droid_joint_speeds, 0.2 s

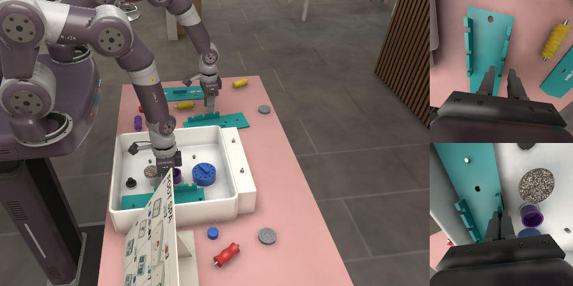R joints -10 14 80 76 -29 13 38, 336 -166 851, 0 -11 -99, 0 99 -11, 8. L joints 5 56 25 73 -1 26 4, 506 230 852, 0 0 -100, -15 99 0, 30. Torso joints 801. Base. Camera 383 -887 1637, 10 75 -66, 99 -13 0

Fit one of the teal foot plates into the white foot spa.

[-0.12, -0.11, 0.22, -0.20, -0.22, 0.15, 0.34, 1.00, 0.00, 0.01, 0.00, -0.01, 0.00, 0.01, 0.00, 0.69, 0.000, 0.000, 0.000, 0.00]
